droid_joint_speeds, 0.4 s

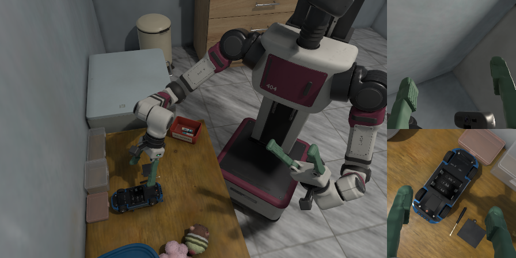R joints 23 37 100 -150 91 32, 519 -301 134, 50 -8 -86, -33 -94 -10, 100. L joints 8 20 126 145 -40 38, 389 86 413, 18 -66 73, 22 75 62, 100. Torso joints 387. Camera 827 76 909, -56 -33 -76, -53 84 3

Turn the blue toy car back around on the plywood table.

[-0.35, 0.34, 0.49, 0.35, -0.33, -0.42, 0.00, 0.00, 0.00, 0.00, 0.01, 0.00, 0.00, 0.00, 0.000]
